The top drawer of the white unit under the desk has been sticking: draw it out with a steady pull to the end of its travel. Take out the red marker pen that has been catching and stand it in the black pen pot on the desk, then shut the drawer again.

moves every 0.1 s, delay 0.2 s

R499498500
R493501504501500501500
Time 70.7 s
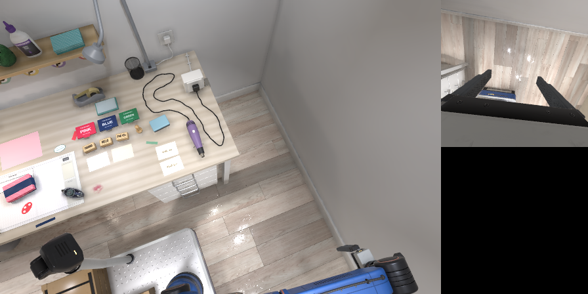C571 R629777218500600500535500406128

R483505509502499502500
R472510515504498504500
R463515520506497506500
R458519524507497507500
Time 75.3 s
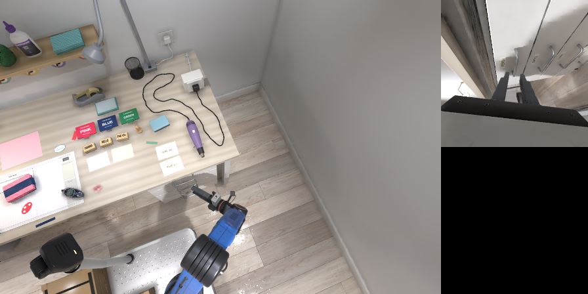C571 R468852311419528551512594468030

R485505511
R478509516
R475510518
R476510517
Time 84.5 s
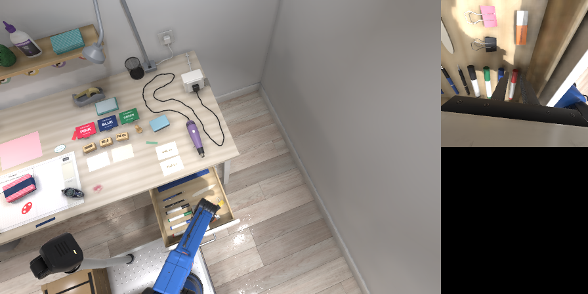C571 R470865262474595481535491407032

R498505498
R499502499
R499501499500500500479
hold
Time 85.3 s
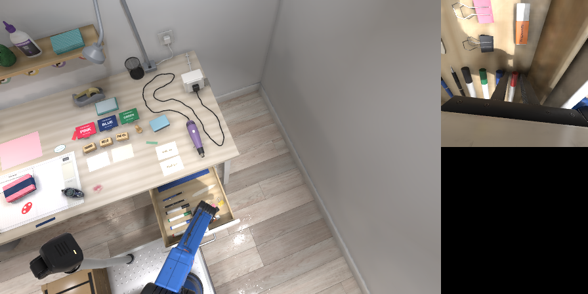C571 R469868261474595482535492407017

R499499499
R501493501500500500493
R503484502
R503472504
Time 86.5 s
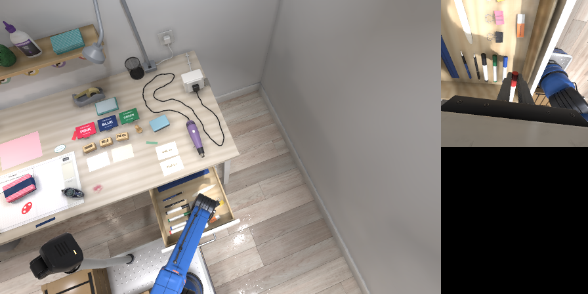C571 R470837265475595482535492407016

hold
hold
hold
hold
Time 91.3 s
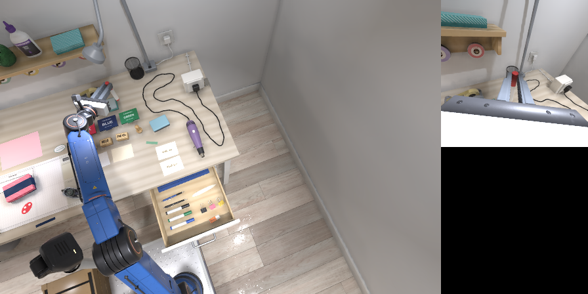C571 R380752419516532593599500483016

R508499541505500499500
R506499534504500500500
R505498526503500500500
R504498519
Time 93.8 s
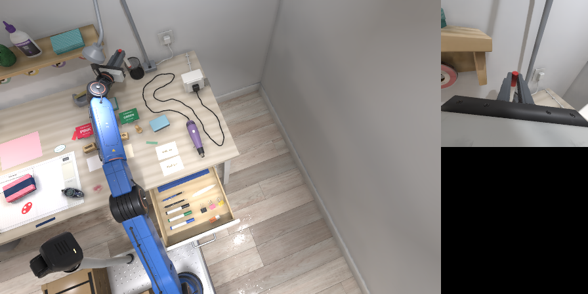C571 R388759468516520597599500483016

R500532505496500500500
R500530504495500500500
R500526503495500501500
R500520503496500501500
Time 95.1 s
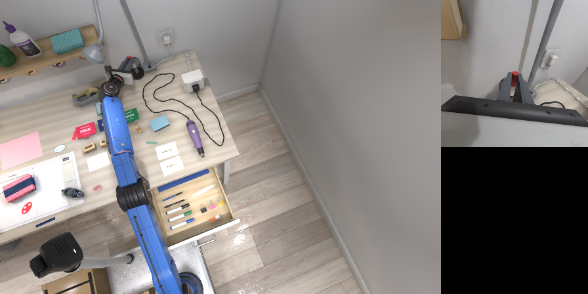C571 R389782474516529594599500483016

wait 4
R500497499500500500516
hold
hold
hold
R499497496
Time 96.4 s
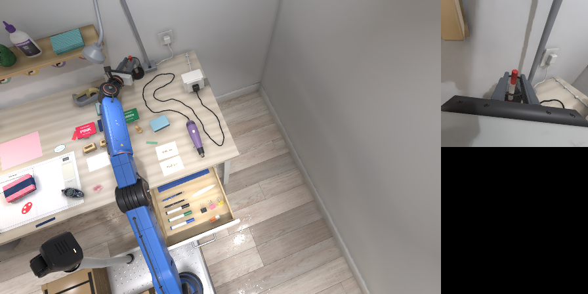C571 R388781469516532593599500483032

R503488449491499502500
R510491447490498504500
R519494449491497504500
R524497451491497505500
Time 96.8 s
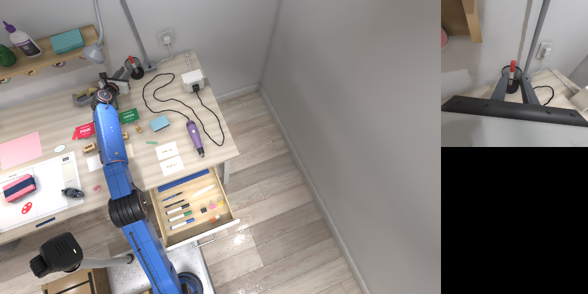C571 R389777448513543589599502485032

R528499452492497505500
R528499452492497505468
R529499453492497505500
R529499453492497505500
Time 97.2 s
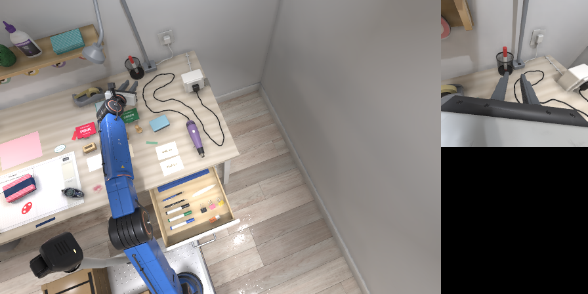C571 R401777425505554584599508489032

R528499453492497505500
R528499453492497505500
R529499453492497505500
R528499452493496505500
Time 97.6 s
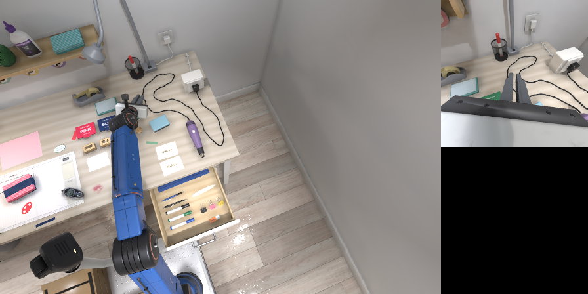C571 R414778405496562579599515493000

R528500452493496504500
R528501452493497505500
R527502453494497505500
R527503452495496505500
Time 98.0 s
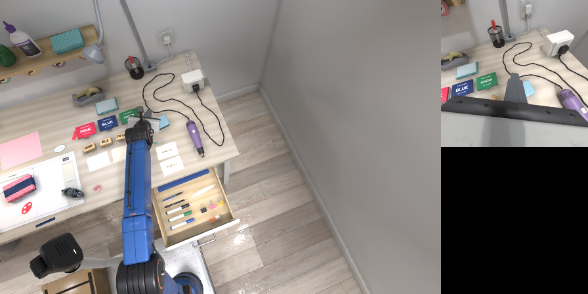C571 R424778387489567573598521496000

R526505452495496505500
R526506453495496506500
R525508453496497506500
R525509453496497506500
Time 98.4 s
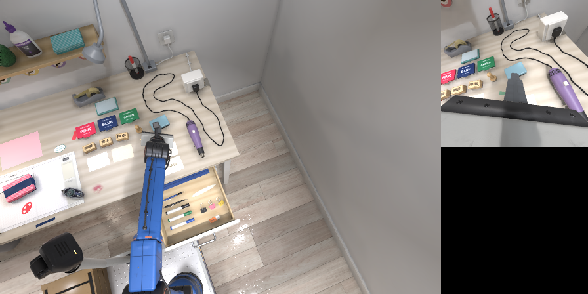C571 R435781366479570568596530500000

R525510453497496506500
R524511453498496506500
R523512453498496506500
R523514454498496506500
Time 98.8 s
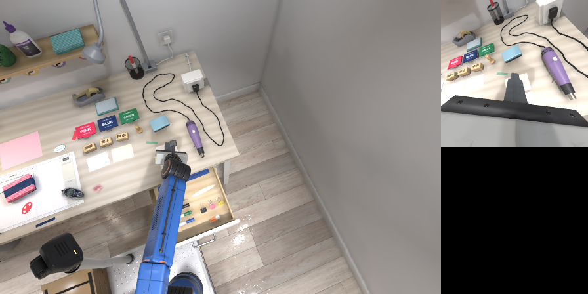C571 R446786346468569565592539504000

R523516454499497506500
R523516454499497506500
R522516454499496506500
R522516454499496506500
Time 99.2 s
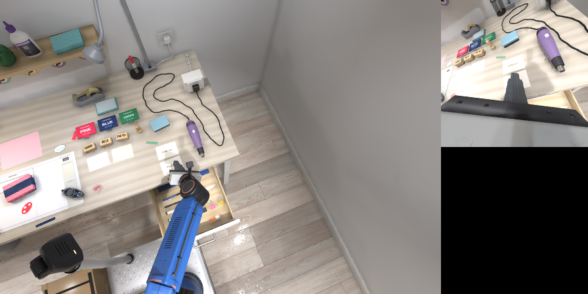C571 R456793325458566563587548508000

R522516454499496506500
R523517455499496506500
R523517454499496506500
R522517454499497506500
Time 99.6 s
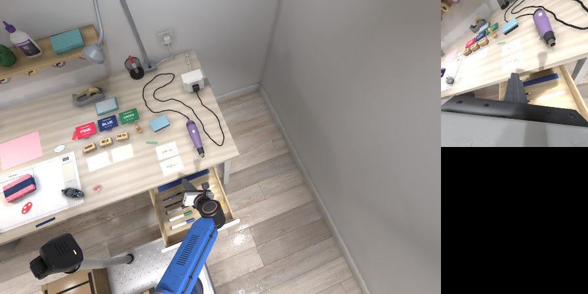C571 R465800305448561560582556513000

R522517454499496506500
R523518454499496506500
R523518454498496506500
R522518454498496506500
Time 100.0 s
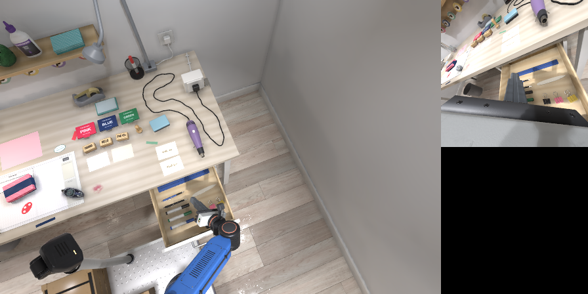C571 R475807285440554558575564518000

R522520454498495506500
R521523455497495507500
R519527456496494507500
R517530457495494506500
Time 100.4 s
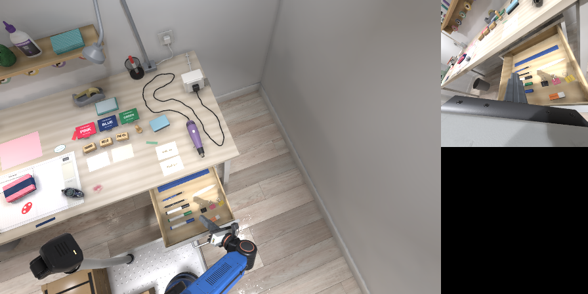C571 R485817263430547554566572521000

R515533458494494506500
R513535461494493506500
R509537471495494505500
R505538483496495504500
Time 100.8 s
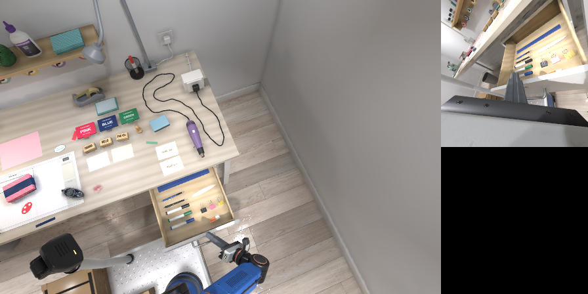C571 R490829248423543547558579522000

R500535496496496502500
R497529505
R495521508
R496514508
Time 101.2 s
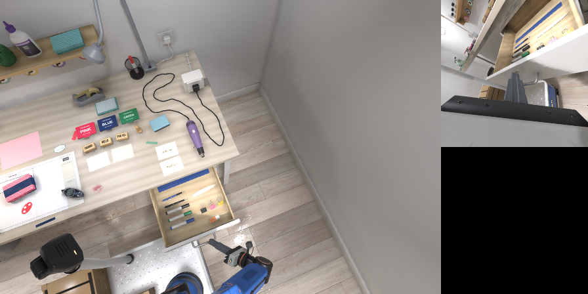C571 R490845245419541542553582522000

R498506505
hold
hold
hold
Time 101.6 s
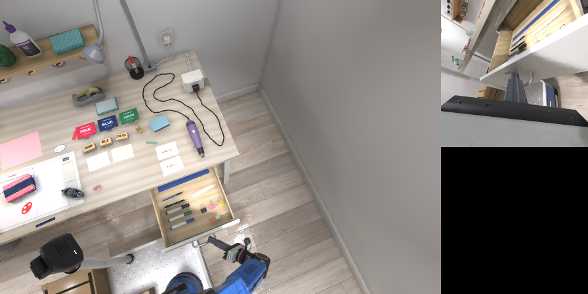C571 R490848247419542541553582521000

R499499500
R499499501
R499499502
hold
hold
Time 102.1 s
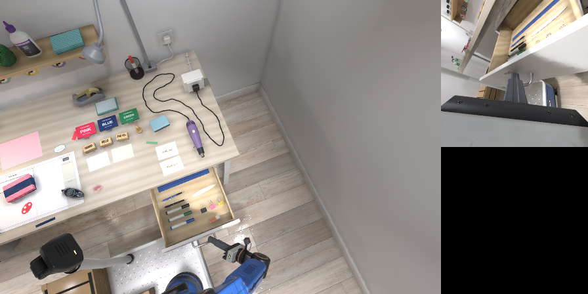C571 R490848247419542541553582521000

R499499501
R497499505
R495499510
R493499515
R492499520
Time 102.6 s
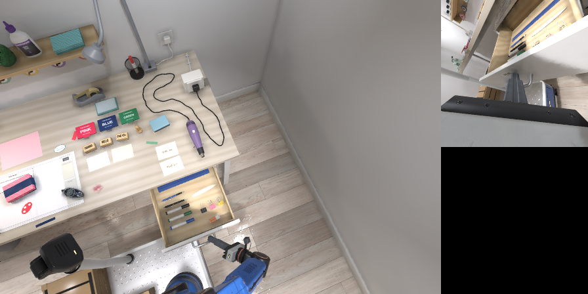C571 R489848249419542541553582521000

R491499524
R489498527
R487498530
R486498533
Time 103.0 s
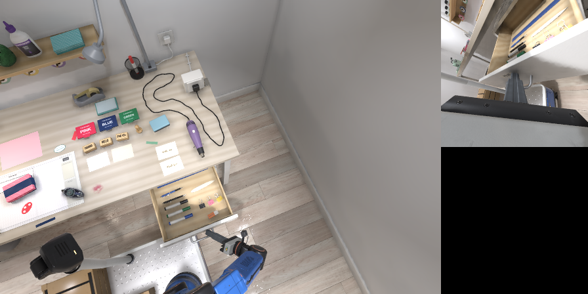C571 R486849258419542541553582521000

R485498537
R484498540
R484499541
R484499542
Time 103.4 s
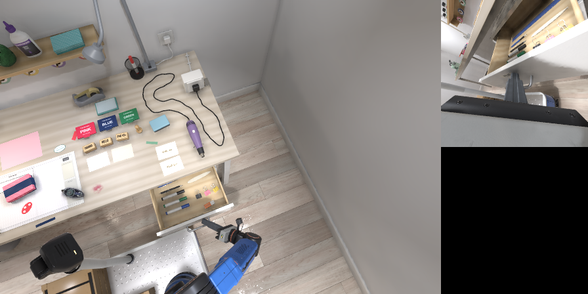C571 R479848275419542541553582521000

R483498542
R483498542
R483498542
R484498541
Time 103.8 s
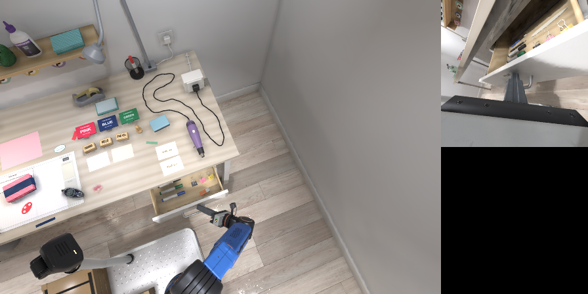C571 R473849291419543541554582521000

R485498539
R486498537
R487498533
R488498529
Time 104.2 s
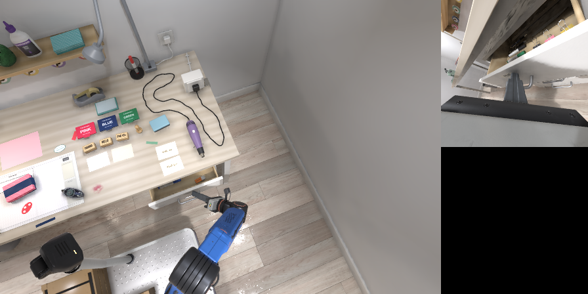C571 R467849309419543541554582521000

R490498525
R491498521
R493498518
R494498515
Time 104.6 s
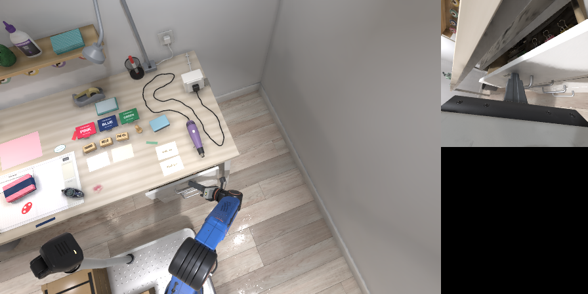C571 R462849321419543541554582521000

R495498511
R496498507
R497498505
R498498504
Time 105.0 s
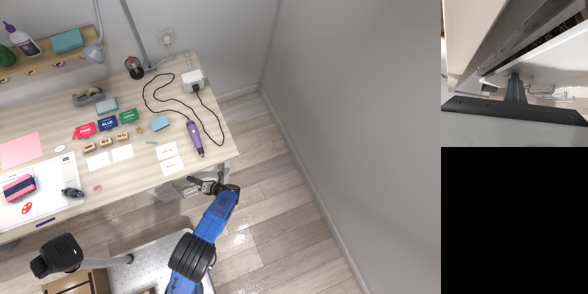C571 R460848327419542541554582521000

R498498504
R498498504
R498498504
R497498505501500501500
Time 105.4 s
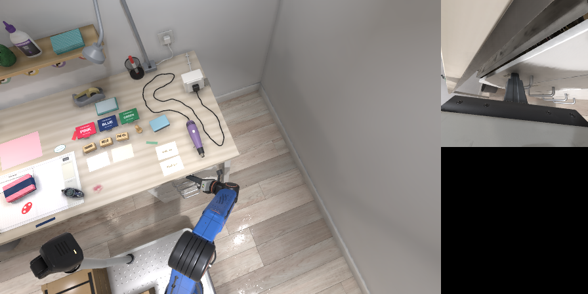C571 R460848329419543541554582521000

hold
hold
R504495498
R511492490
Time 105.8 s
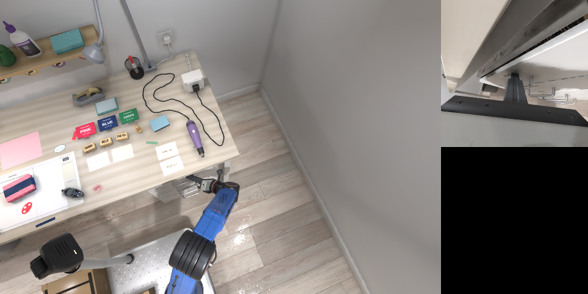C571 R460848329419542540553582521000

R518488479
R522484472500500500540
R524482468500500500540
R523481467500500499540
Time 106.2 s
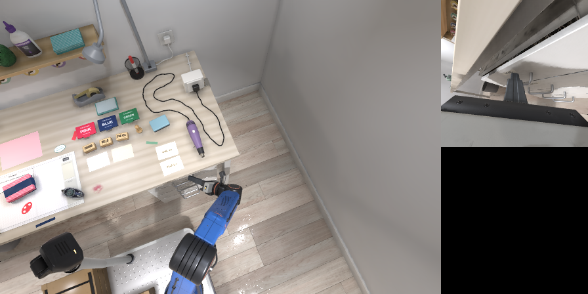C571 R466844321419541541553582521000

R521482470500500499540
R518484474500499500540
R514487478499499500540
R511490483499500500540
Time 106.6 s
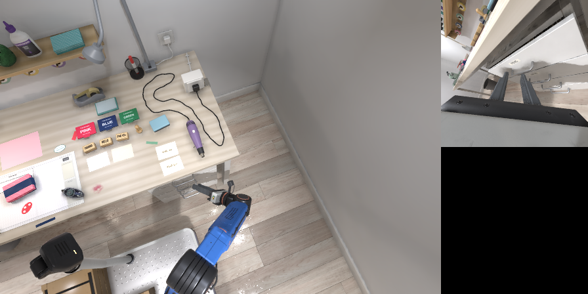C571 R475838310419542542554582522055

R506493490500500500540
R502497496500499500529
hold
hold
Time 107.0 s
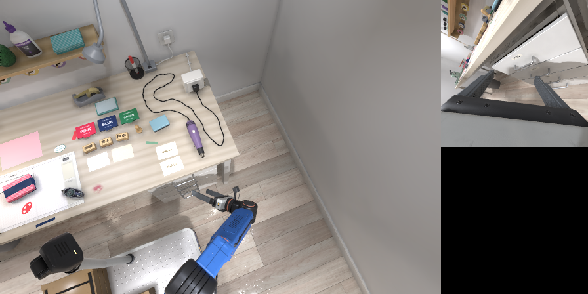C571 R479835304419542542553582521128

hold
hold
hold
hold
